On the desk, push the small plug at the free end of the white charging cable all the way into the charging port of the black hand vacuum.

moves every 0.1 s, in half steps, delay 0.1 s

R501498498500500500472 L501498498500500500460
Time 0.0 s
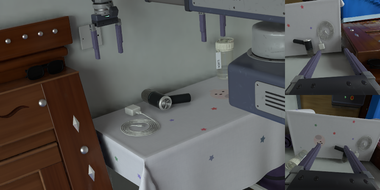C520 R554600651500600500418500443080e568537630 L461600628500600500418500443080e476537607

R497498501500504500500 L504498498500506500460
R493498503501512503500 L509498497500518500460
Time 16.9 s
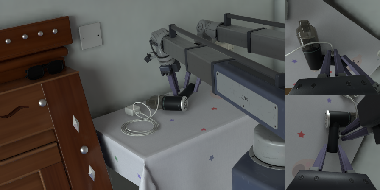C520 R531654671468594489419479554035e563595656 L518656669518597518541476588010e515595633

hold
L517496492
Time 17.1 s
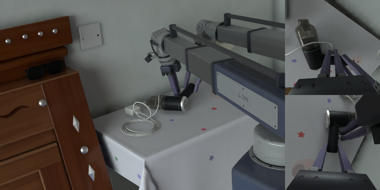C520 R531654671468594488418479554035e563595657 L519656668518597518540476588010e515595633

R488496504 L513496495
R491496503 L507496497498502496500
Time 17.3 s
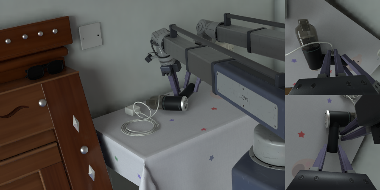C520 R531654671468594488418479554035e563595657 L519656668518597518540476588010e515595633

R493496500 L502496501
R496496499 L497496501498502499500
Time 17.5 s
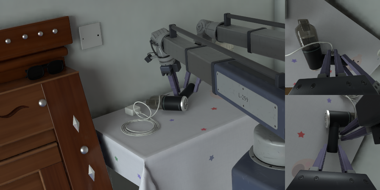C520 R531654671468594489419479554035e563595656 L519656669519597518541476588010e515595633

R498496499 L496496502
R499496497 L496496499
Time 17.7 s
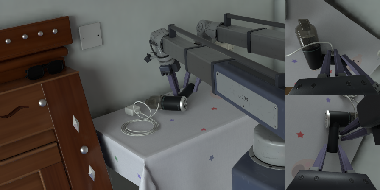C520 R531654671468594490420478555035e563595656 L518656669519597517541476588010e514595634

R502496497 L497496501
hold
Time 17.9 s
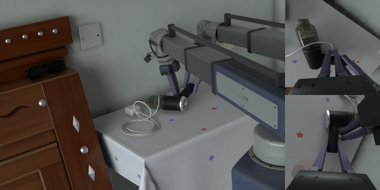C520 R531654671467594490420478556035e563595655 L518656669519597517541476588010e514595634

hold
L497496501502500501512
hold
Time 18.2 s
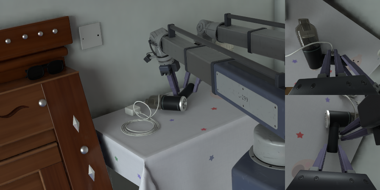C520 R531654671467594491420478556035e564595655 L518656669520597517541476588010e514595634

hold
hold
hold
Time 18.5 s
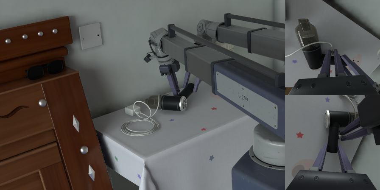C520 R531654671467594490420478556035e564595655 L518656669519597517541476588015e514595634

hold
hold
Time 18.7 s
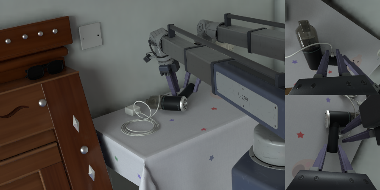C520 R531654671468594490420478555035e564595655 L518656669519597518541476588022e514595634

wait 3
L498494499502500497500
L496490499508500491500
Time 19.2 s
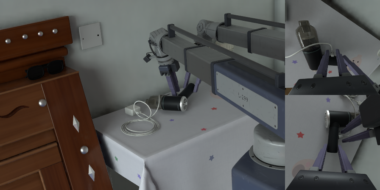C520 R531654671468594490420478555035e564595655 L518656669519597518541476588022e514595634

R499494497496500502500 L492478502521500480500
R499492497492498504500 L492460502533500469500
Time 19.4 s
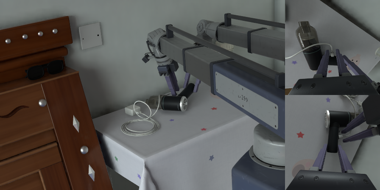C520 R531654671468594490420478555035e564595655 L517655669523595521540471587022e512595633

R498490499491502506500 L490440491541498460500
R498488499493508507500 L487424472543498457500
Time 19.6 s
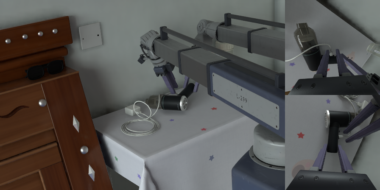C520 R531654671467593487420479555035e564595656 L516651670533589532536457583022e507595628

R495490497494520506500 L479430445536500464500
R491492496495534504500 L469454417522500478500
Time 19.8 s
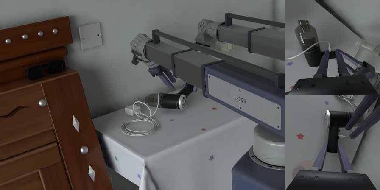C520 R531653671464592487424478561035e565595657 L514643665547575546527438574022e496595613

R485494497499546502500 L470480412
R483494496499552502500 L476492431
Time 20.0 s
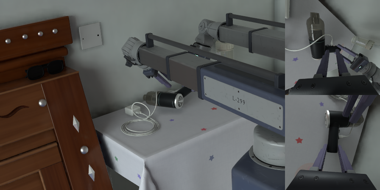C520 R530653671462592491431479569035e565595656 L512641658550572548525435572022e494595608

R484496494499552502500 L488496461
R483496496500550500500 L495498482
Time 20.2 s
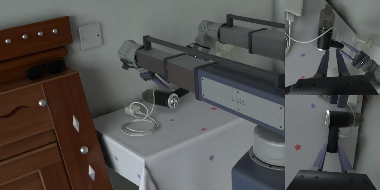C520 R528653671461592500448479583035e564595649 L509640652550572549524434572022e491595599

R488498497502542497500
R489502498503532492500
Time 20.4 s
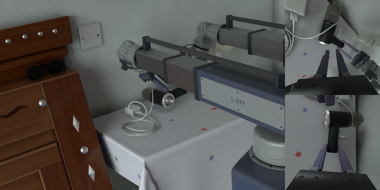C520 R526654671463593506461479590035e562595645 L509641651550572549524435572022e491595599

R494502498503520492500
hold
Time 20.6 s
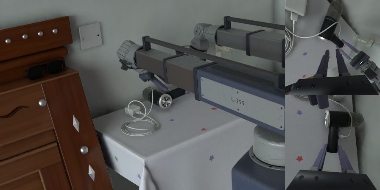C520 R526654671467594510467479592035e561595644 L509641651550572549524435572022e491595599

hold
R501496498500500500500
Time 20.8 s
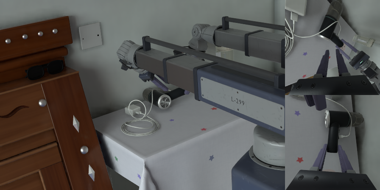C520 R525654670468594511469479593035e559595643 L509641651550572548524435572022e491595599

hold
hold
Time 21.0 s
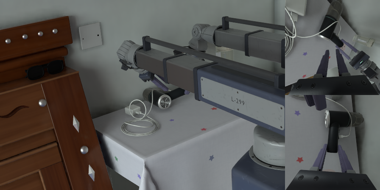C520 R525654671468594511469479592035e559595643 L509641651550572548524435572022e491595599

hold
R501500498 L499502497
R501514498e499518497 L499514497e501518498
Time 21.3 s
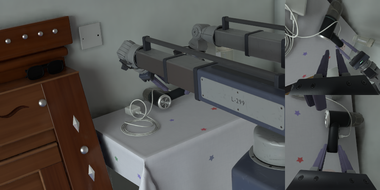C520 R525654670468594511469479592035e559595643 L509641651550572548524435572022e491595599

R501530498e499534497 L499532497e501534498
R501544498e497544498 L500542500e501544498
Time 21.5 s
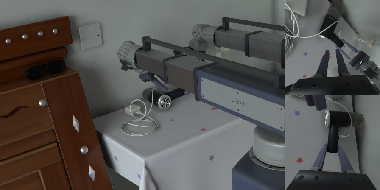C520 R525655670467594511469478592035e560596643 L509641651550572548524435572022e491596599

R498542499e491542499 L500540500e501542498
R500526500e490526501 L500524500e501526498
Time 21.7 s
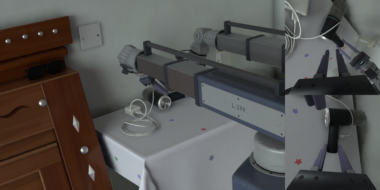C520 R526659670466593511470478593034e560600642 L509646651550572548525435572022e491600599

Re489510498
R499500497502498497500
